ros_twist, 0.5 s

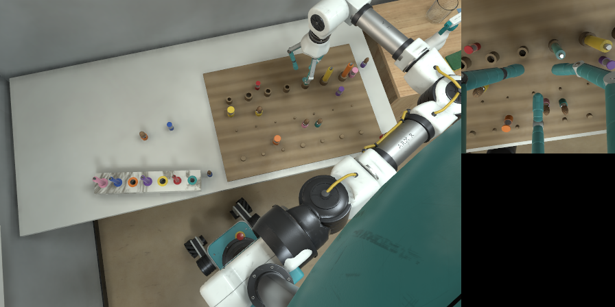R 384 -546 167, 0 0 -100, -92 -40 0, 43, tips 0 -28 199, 24 14 199, -24 14 200. Base. Camera 91 1 1212, 20 -16 -97, -62 -79 0

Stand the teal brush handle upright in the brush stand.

twist: {linear: {x: -0.008, y: -0.054, z: -0.045}, angular: {x: 0.00, y: -0.01, z: 0.00}}
gripper: {position: 0.043}
thumb: {thumb_x: 0.000, thumb_y: 0.000, thumb_z: 0.000}
index: {index_x: 0.000, index_y: 0.000, index_z: 0.000}
middle: {middle_x: 0.000, middle_y: 0.000, middle_z: 0.000}
cmd_vel: {linear: {x: 0.000, y: 0.000}, angular: {z: 0.000}}
